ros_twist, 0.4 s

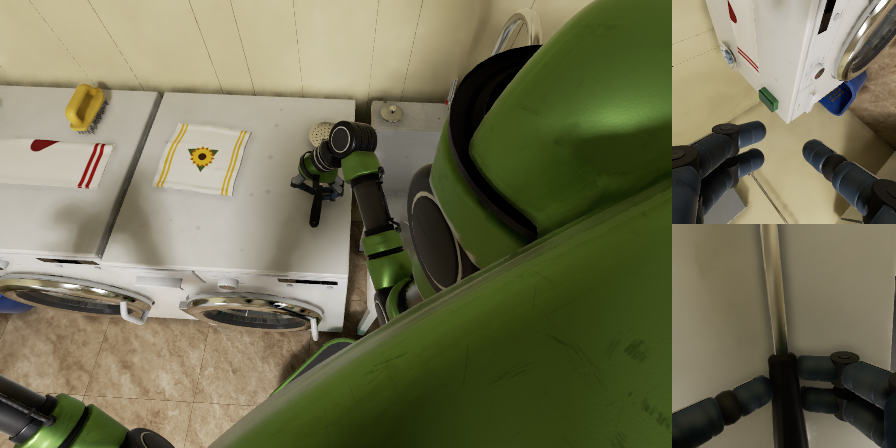R 454 -318 321, 3 3 -100, -74 -67 -4, 14, tips 0 -15 127, 12 15 131, -12 16 130. L 614 360 522, 85 10 -52, -49 49 -72, 27, tips 0 23 146, 12 -22 147, -12 -22 147. Camera 80 -42 1084, 33 -30 -90, -67 -74 0

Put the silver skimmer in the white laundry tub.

right_twist: {linear: {x: -0.055, y: -0.036, z: 0.068}, angular: {x: -0.03, y: -0.04, z: -0.03}}
right_gripper: {position: 0.000}
right_thumb: {thumb_x: 0.000, thumb_y: 0.000, thumb_z: 0.000}
right_index: {index_x: 0.000, index_y: -0.002, index_z: -0.004}
right_middle: {middle_x: 0.000, middle_y: 0.000, middle_z: 0.000}
left_twist: {linear: {x: 0.000, y: 0.000, z: 0.000}, angular: {x: 0.00, y: 0.00, z: 0.00}}
left_gripper: {position: 0.027}
left_thumb: {thumb_x: 0.000, thumb_y: 0.000, thumb_z: 0.000}
left_index: {index_x: 0.000, index_y: 0.000, index_z: 0.000}
left_middle: {middle_x: 0.000, middle_y: 0.000, middle_z: 0.000}
